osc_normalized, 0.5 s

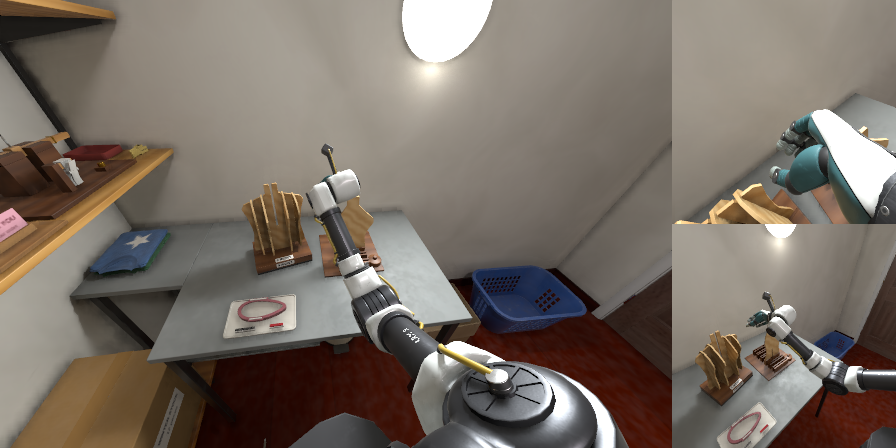R 693 -389 326, 79 30 -53, 32 -95 -6, 24, tips 15 27 125, 21 66 125, 4 66 125, -13 67 121, -28 69 109. Base. Head -33 36. Camera 80 -52 696, 66 -44 -61, -54 -84 1

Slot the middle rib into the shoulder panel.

[0.021, -0.374, 0.000, 0.028, -0.014, 0.230, 0.42, -0.002, -0.017, 0.000, 0.000, 0.018, 0.000, 0.000, 0.008, 0.000, 0.000, 0.017, 0.000, 0.005, 0.008, 0.000, 0.000, 0.000, 0.000, 0.000, 0.000]
